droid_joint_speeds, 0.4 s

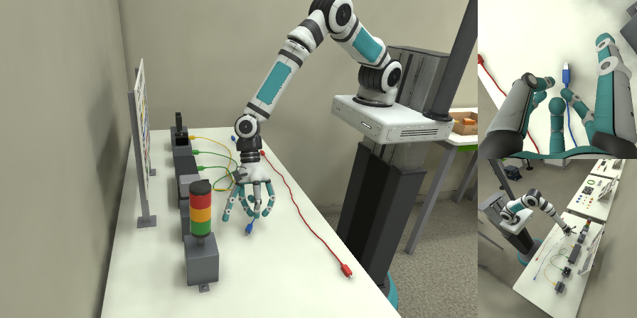R joints -17 52 94 48 37 69, 595 281 54, -2 46 -89, -5 -88 -46, 21, tips 0 -20 147, 92 -30 145, 8 11 146, 12 -17 93, -27 -9 147. Torso joints 795. Base. Camera 838 958 597, -23 -86 -46, -97 24 5

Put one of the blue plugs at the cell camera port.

[0.13, 0.02, 0.19, 0.86, 0.05, -0.96, 0.87, 0.000, 0.000, 0.000, 0.020, -0.007, -0.016, 0.000, 0.000, 0.000, 0.000, 0.000, 0.000, 0.000, 0.000, 0.000, 0.000, 0.000, 0.000, 0.000]
